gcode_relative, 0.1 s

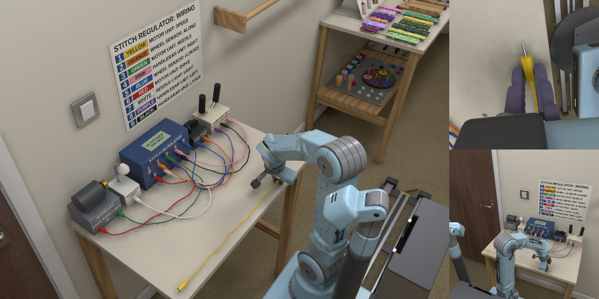R 329 -176 865, -1 -27 -96, -100 2 0, 11. Base. Camera -134 749 1939, 44 -59 -67, -80 -59 -1

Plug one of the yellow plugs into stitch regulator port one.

G91 G1 X0.1 Y-0.1 Z1.3 A0.0 B0.0 C0.0 S0.0
